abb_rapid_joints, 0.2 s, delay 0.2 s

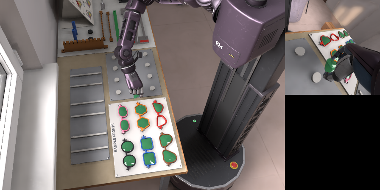R joints 45 67 -89 96 114 -36 -85, 343 -233 39, 0 2 -100, 7 100 2, 27, tips 12 12 104, 12 67 105, 5 36 60, -8 34 53, -18 33 48. Torso joints 785. Base. Camera 761 428 1119, -32 -48 -82, -83 55 1
MoveAbsJ [44.6,66.5,-88.9,95.7,114.5,-36.4,-85.5], vmax, fine, tool0;
g_MoveTo 27.1;
Set_thumb [12.5,11.9,104.1];
Set_index [12.4,66.7,105.0];
Set_middle [5.4,36.5,59.9];
Set_ring [-8.1,34.0,52.8];
Set_little [-18.1,33.5,48.0];
Set_torso [784.7];
Set_base [0.0,0.0,0.0];

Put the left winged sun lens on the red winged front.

MoveAbsJ [48.5,59.6,-96.6,106.7,87.0,-26.1,-49.5], vmax, fine, tool0;
g_MoveTo 12.7;
Set_thumb [12.6,14.6,104.2];
Set_index [12.8,63.5,105.5];
Set_middle [5.4,36.4,60.2];
Set_ring [-8.2,34.0,52.7];
